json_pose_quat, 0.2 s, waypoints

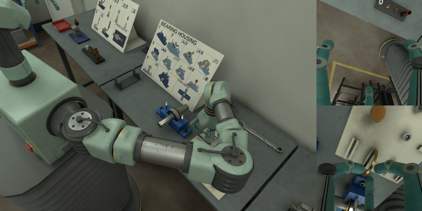R 417 -409 59, 0 1 -100, -98 19 0, 22, tips 0 -19 132, 16 9 132, -16 9 132. L 379 554 325, 0 0 -100, 65 -76 0, 142, tips 0 82 147, 71 -41 147, -71 -41 147. Base. Camera -93 -565 792, 52 41 -75, 62 -78 0
{"right": {"position": [0.417, -0.409, 0.059], "rotation": [0.000, -0.635, 0.773, 0.003], "gripper": 0.022, "thumb": [0.000, -0.019, 0.132], "index": [0.016, 0.009, 0.132], "middle": [-0.016, 0.009, 0.132]}, "left": {"position": [0.379, 0.554, 0.325], "rotation": [0.001, 0.938, 0.346, -0.001], "gripper": 0.142, "thumb": [0.000, 0.082, 0.147], "index": [0.071, -0.041, 0.147], "middle": [-0.071, -0.041, 0.147]}, "base": [0.000, 0.000, 0.000]}

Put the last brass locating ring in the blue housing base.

{"right": {"position": [0.417, -0.409, 0.054], "rotation": [0.001, -0.635, 0.772, 0.002], "gripper": 0.021, "middle": [-0.015, 0.009, 0.133]}}
